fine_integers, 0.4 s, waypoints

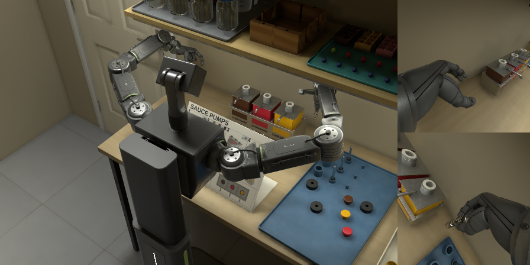R 617 -242 236, 0 0 -100, 93 37 0, 10, tips 12 26 104, 20 49 105, 5 47 105, -8 36 47, -18 35 43. L 580 358 243, -16 -62 -77, -97 26 0, 49, tips 13 -8 104, 20 -70 106, 5 -70 106, -8 -34 55, -18 -33 50. Base. Camera -767 -805 1391, 56 50 -66, 62 -78 -6
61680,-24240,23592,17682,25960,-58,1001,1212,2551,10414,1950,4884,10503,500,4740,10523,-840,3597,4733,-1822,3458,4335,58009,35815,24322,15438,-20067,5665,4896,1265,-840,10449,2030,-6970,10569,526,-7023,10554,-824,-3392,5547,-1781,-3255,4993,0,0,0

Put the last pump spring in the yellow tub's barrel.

62345,-11363,26039,16878,26543,-61,0,1302,3268,10230,1874,4473,10423,486,4521,10398,-851,3613,4752,-1793,3460,4334,58015,35872,24311,15439,-20068,5667,4879,1291,-768,10450,2032,-6952,10569,523,-7028,10550,-825,-3395,5548,-1751,-3247,4978,-7,3,1
